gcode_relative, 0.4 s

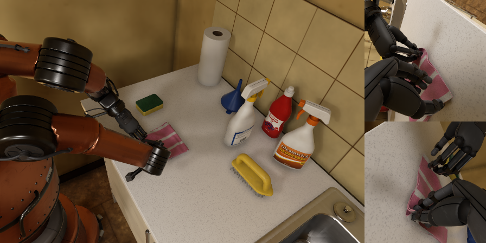R 494 192 19, 20 16 -97, -52 86 3, 0, tips 13 34 106, 19 44 106, 3 40 106, -11 38 102. L 399 262 29, 22 26 -94, -83 56 -4, 29, tips 12 -19 105, 18 -60 105, 3 -60 105, -11 -61 103. Camera 631 -305 768, -9 68 -73, 97 22 8

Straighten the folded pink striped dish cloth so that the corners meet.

T1 M100 (thumb) 2.1 15.8 -7.7
T1 M100 (index) -1.6 -8.1 -4.1
T1 M100 (middle) 0.8 -5.0 -2.1
T2 G91 G1 X1.9 Y-1.2 Z-3.4 A0.0 B0.0 C0.0 S28.9
